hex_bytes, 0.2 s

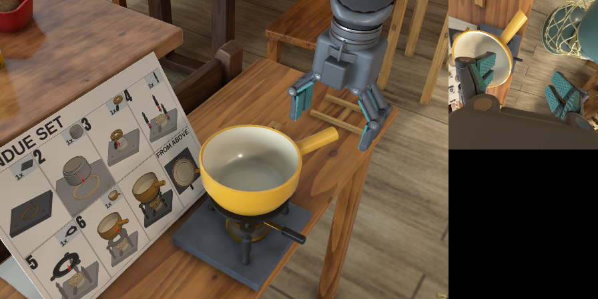R 164 475 594, -3 100 2, 82 3 -58, 101. Camera 770, 0 66 75, 100 0 0

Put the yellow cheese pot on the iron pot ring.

8E78AF7C27BF7FC7FE000
